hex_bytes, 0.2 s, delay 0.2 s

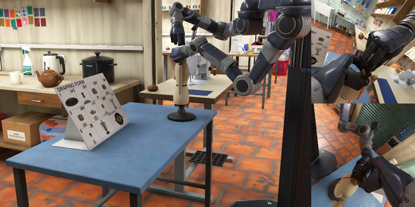R 136 138 1761, 7 100 -2, -6 -2 -100, 17, tips 15 29 124, 24 60 125, 7 61 125, -10 43 56, -22 42 51. L 133 176 1759, 21 42 88, 97 0 -23, 27, tips 14 -24 124, 24 -64 125, 7 -67 125, -10 -43 56, -22 -42 51. Base. Camera 520, 0 24 97, 100 1 0

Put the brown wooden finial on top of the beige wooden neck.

8047FC80A7DA801A15FBD800800800800800800800800800800800800800800800800800800800800800E0A800800800800800800800800800800800800800800800800800800
